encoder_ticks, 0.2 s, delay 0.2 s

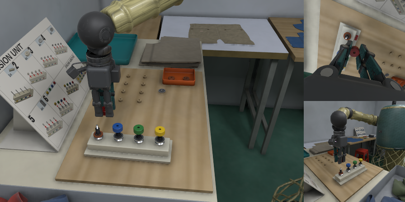R joints 98 -8 75 63 -75 -80 -135, 784 316 938, 1 0 -100, 40 -92 1, 23. Torso joints 632. Base. Camera 374 843 1426, 36 -73 -58, -90 -44 0
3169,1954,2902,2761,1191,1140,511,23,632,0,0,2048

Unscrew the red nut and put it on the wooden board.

3140,2026,2867,2861,1159,1193,538,18,631,0,0,2048
